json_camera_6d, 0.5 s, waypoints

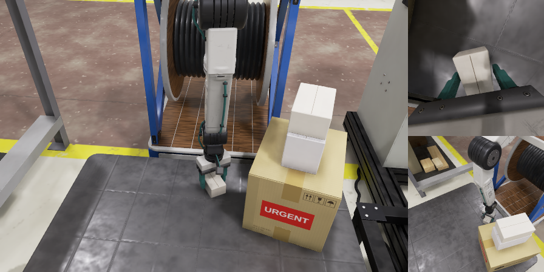R 33 166 1200, 0 79 62, -91 26 -33, 73. Camera 1049, 0 -79 -62
{"arm": {"position": [0.033, 0.166, 1.200], "rotation": [0.424, 0.561, -0.711, -0.906, 0.262, -0.333], "gripper": 0.073}}

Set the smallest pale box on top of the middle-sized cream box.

{"arm": {"position": [0.033, 0.170, 1.204], "rotation": [0.424, 0.559, -0.713, -0.906, 0.261, -0.333], "gripper": 0.070}}
